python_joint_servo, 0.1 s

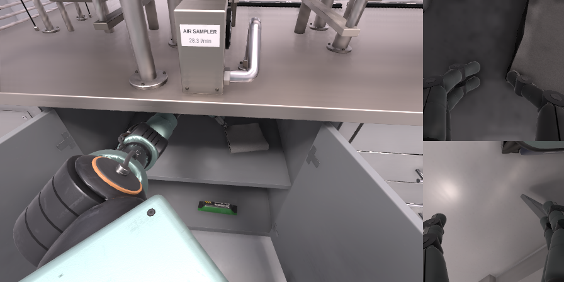R joints -13 0 127 0 -113 -90, 328 -237 348, 0 0 -100, 0 100 0, 126, tips 0 -75 146, 12 74 147, -12 74 147. L joints 33 46 51 63 -70 40, 614 586 434, 53 -18 -83, -33 -95 0, 36, tips 0 27 145, 12 -26 146, -12 -27 146. Torso joints 255. Head 50 44. Camera 105 64 1021, 46 55 -70, 76 -64 0
right.servo_j([-0.231, 0.000, 2.209, 0.000, -1.978, -1.571])
right.gripper.move(0.126)
right.move_thumb(0.000, -0.075, 0.146)
right.move_index(0.012, 0.074, 0.147)
right.move_middle(-0.012, 0.074, 0.147)
left.servo_j([0.572, 0.809, 0.896, 1.098, -1.226, 0.705])
left.gripper.move(0.036)
left.move_thumb(0.000, 0.027, 0.145)
left.move_index(0.012, -0.026, 0.146)
left.move_middle(-0.012, -0.027, 0.146)
torso.move(0.255)
head.move(0.870, 0.769)

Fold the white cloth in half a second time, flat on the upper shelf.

left.servo_j([0.567, 0.825, 0.932, 1.104, -1.246, 0.732])
